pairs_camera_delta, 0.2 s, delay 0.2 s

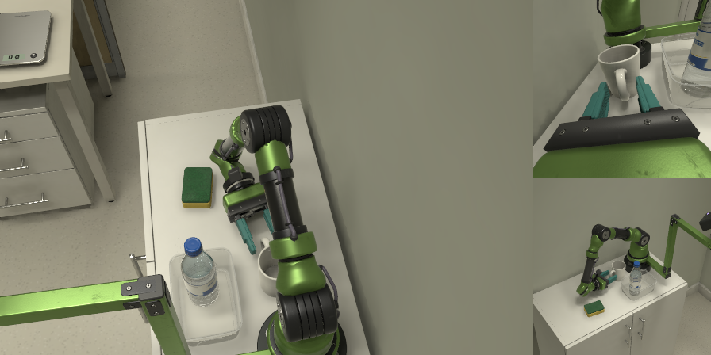R -3 135 1215, 39 85 -35, -92 33 -22, 48. Camera 1939, -1 -57 -82

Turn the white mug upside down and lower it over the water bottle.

position x=+1 y=+2 z=+0 rotation rx=-0.2 ry=+0.1 rz=-0.1 grip=-40
